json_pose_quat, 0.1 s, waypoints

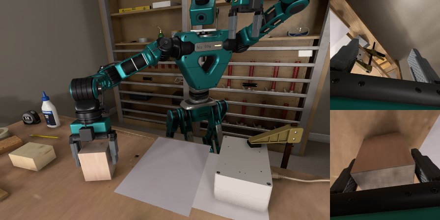R 449 -584 916, 13 -4 -99, 30 95 0, 94. L 347 -11 1226, 0 0 -100, 0 100 0, 94. Camera 936 -525 1250, -88 29 -39, 33 94 -6
{"right": {"position": [0.449, -0.584, 0.916], "rotation": [0.068, 0.153, 0.986, -0.009], "gripper": 0.094}, "left": {"position": [0.347, -0.011, 1.226], "rotation": [0.000, 0.000, 1.000, 0.000], "gripper": 0.094}}

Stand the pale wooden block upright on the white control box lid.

{"right": {"position": [0.449, -0.584, 0.917], "gripper": 0.054}}
